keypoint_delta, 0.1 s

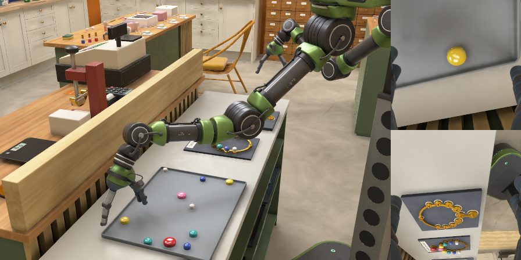R 391 614 2104, -8 97 -24, 95 0 -32, 126, tips 0 -75 146, 12 74 147, -12 74 147. L -215 737 1068, 0 100 1, -66 1 -75, 126, tips 0 75 145, 12 -74 147, -12 -73 147. Base. Camera 1608, 0 41 91, 100 0 0

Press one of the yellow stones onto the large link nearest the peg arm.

R500500500500500500500500500 L500500500500500500500499500t500500500i500499500m500500500 B500500500
